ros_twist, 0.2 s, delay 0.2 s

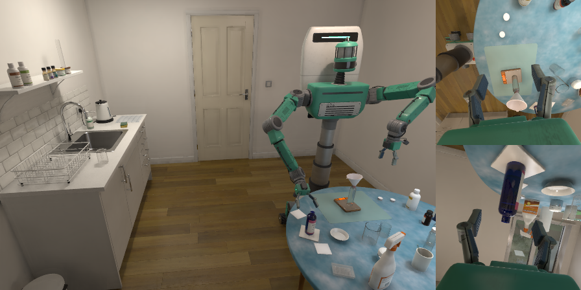R 653 -401 135, 90 -1 -43, 1 100 0, 90. L 487 132 310, 0 0 -100, 98 17 0, 80. Base. Camera 1751 -969 1010, -91 6 -40, 7 100 -1

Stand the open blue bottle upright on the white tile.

right_twist: {linear: {x: -0.041, y: 0.000, z: 0.025}, angular: {x: 0.00, y: 0.00, z: 0.00}}
right_gripper: {position: 0.090}
left_twist: {linear: {x: 0.000, y: 0.000, z: 0.000}, angular: {x: 0.00, y: 0.00, z: 0.00}}
left_gripper: {position: 0.080}
cmd_vel: {linear: {x: 0.000, y: 0.000}, angular: {z: 0.00}}
